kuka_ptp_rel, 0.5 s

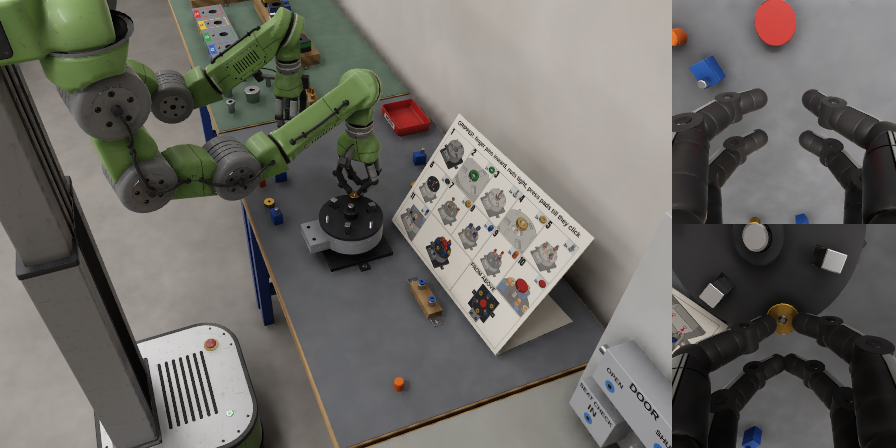R joints -13 6 52 51 126 140 3, 547 -89 110, 0 0 -100, -72 69 0, 10, tips 18 -13 145, 18 14 146, -18 6 146, -18 -6 146. L joints 0 -9 51 77 105 165 -19, 481 196 119, 0 0 -100, 55 83 0, 25, tips 19 21 147, 18 -20 146, -18 -21 147, -18 21 146. Torso joints 797. Base. Camera 135 -1057 1012, 25 67 -70, 94 -35 -1

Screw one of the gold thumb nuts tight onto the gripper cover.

R: PTP_REL {A1 0.01, A2 0.12, A3 -1.57, A4 0.59, A5 1.13, A6 -1.51, A7 1.11}
R: GRIP(0.0)
R: SET_thumb({thumb_x 0.0, thumb_y 4.8, thumb_z -1.9})
R: SET_index({index_x 0.0, index_y -6.4, index_z -3.5})
R: SET_middle({middle_x 0.0, middle_y -7.4, middle_z -4.1})
R: SET_ring({ring_x 0.0, ring_y 7.2, ring_z -4.1})
L: PTP_REL {A1 -0.01, A2 0.36, A3 -0.24, A4 -0.21, A5 0.06, A6 -0.07, A7 0.08}
L: GRIP(25.1)
